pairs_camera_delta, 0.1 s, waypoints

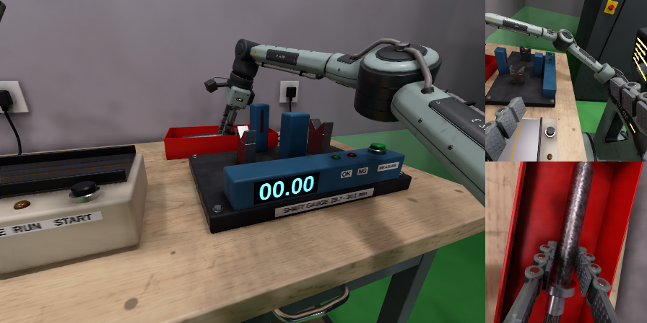R -61 -84 661, -33 77 55, -20 -63 75, 29. L -233 -158 160, 93 24 27, 29 -6 -96, 116. Camera 175, 0 -93 -36

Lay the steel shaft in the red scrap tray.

R: position x=+0 y=+4 z=+0 rotation rx=+0.1 ry=-0.3 rz=+0.4 grip=-29 | L: position x=+0 y=+0 z=-2 rotation rx=+0.1 ry=+0.0 rz=+0.0
